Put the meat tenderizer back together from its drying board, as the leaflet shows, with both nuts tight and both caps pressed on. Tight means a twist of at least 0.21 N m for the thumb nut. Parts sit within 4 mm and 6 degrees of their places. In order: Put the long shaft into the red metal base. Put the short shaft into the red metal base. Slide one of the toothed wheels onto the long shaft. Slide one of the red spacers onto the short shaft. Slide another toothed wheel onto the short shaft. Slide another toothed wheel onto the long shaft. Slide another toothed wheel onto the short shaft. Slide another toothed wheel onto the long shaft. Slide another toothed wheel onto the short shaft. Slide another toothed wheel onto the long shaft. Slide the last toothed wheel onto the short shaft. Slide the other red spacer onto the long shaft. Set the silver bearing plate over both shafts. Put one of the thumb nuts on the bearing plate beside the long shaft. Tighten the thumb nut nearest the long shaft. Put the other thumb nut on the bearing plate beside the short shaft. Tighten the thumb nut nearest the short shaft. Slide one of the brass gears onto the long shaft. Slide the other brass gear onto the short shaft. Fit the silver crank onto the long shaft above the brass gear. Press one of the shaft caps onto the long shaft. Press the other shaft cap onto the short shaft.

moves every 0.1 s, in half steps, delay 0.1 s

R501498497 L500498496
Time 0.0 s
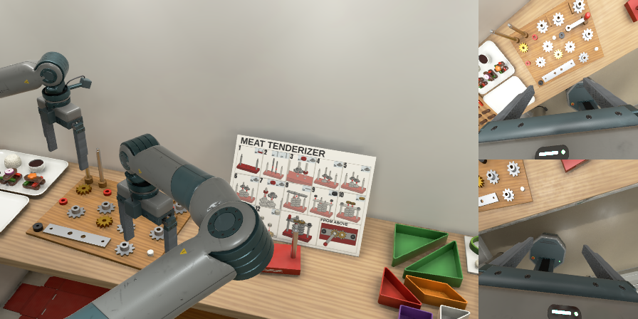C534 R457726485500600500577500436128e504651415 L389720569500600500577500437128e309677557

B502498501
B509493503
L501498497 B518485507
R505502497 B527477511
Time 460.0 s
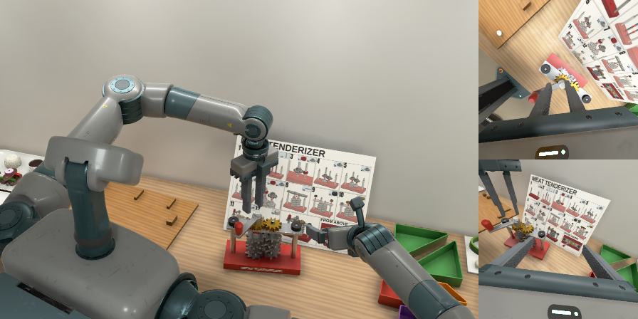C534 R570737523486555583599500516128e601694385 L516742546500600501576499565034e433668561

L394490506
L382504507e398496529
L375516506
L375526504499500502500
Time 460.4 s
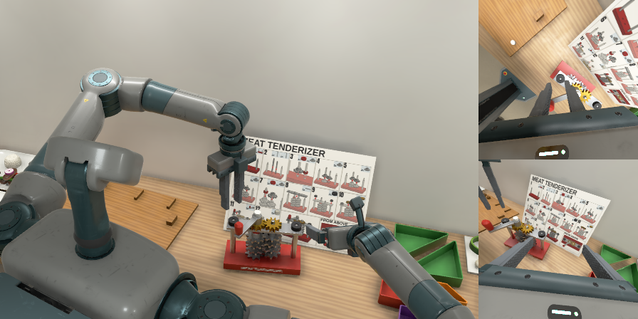C534 R570737523486555583599500516128e601694385 L500741547501600501576499565034e419666566

L377536504
L381546503
L385554502e399530517
L385560498
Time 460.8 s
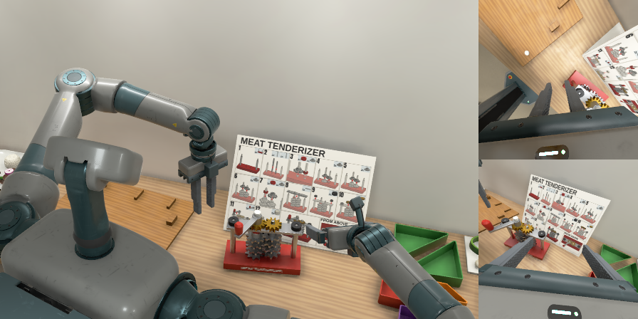C534 R570737523486555583599500516128e601694385 L482747548500600501576499565034e402668569

L387566497
L387570497
L391574502
L395574503
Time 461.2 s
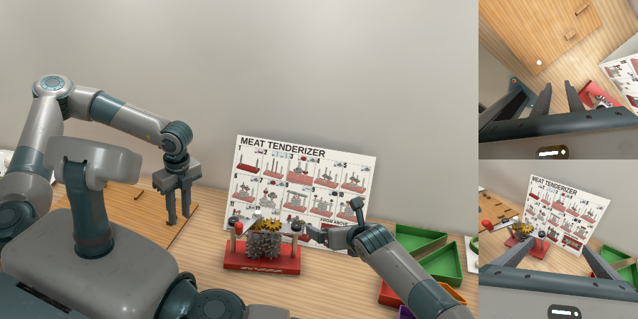C534 R570737523486555583599500516128e601694385 L465757548500600501576500565034e386674571

L402572504e409544493
L416566504
L432562502
L451556501
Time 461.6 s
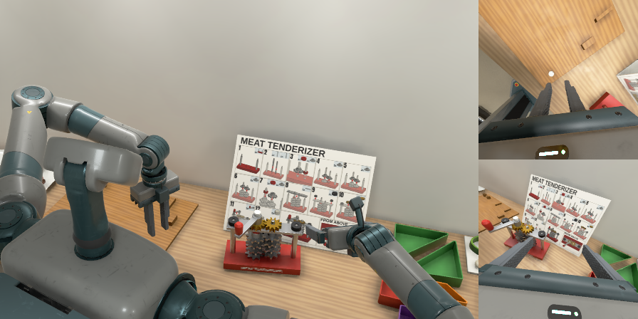C534 R570737523486555583599500516128e601695385 L450769549500600500576500565034e371681570

L464554497
L479550497
L486546495
L493540496
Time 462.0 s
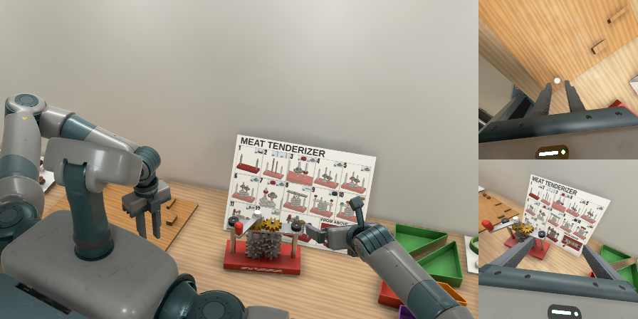C534 R570737523486555583599500516128e601695385 L445777549500600500576500565034e366687570

L497532497
L498522499
L500514500
L498508501
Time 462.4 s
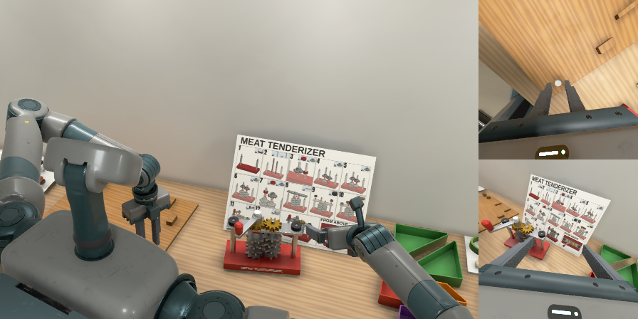C534 R570737523486555583599500516128e601695385 L444783549499600500576500565034e366691570

hold
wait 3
L499500498
L499504498
L499508496e504500501
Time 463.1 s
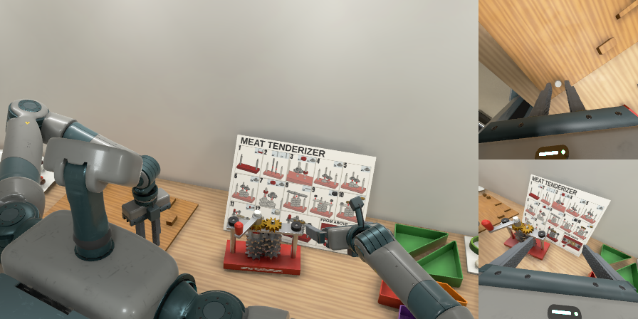C534 R570737523486555583599500516128e601695385 L444783549499600500576500565034e366692570

Re501494504 L499514496
L499520496
L499522498
L499526496
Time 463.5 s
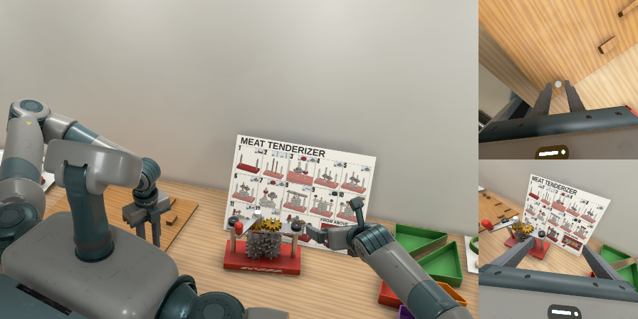C534 R570737523486555583599500516128e601695385 L444785548499600500576500565034e367691570

L499522496
L497516497499500498500
L498512499
hold
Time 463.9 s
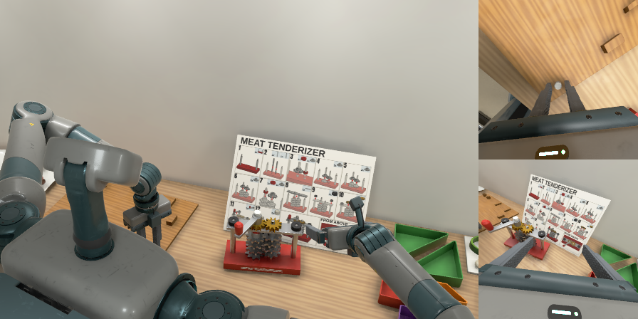C534 R570737523486555583599500516128e601694385 L445789548499600500576500565034e368693571

hold
L498500499
hold
hold
L498500499500500500466
